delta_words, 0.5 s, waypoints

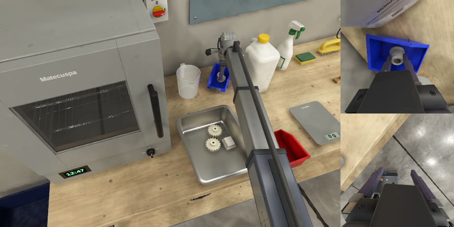R 891 794 411, 0 100 0, 84 0 -55, 80. L 227 793 889, 0 99 13, -12 13 -98, 32. Camera 856, -4 78 62, 100 6 0

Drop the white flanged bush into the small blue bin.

R down 6 tipaway 0 L down 6 tipaway 0 close 32
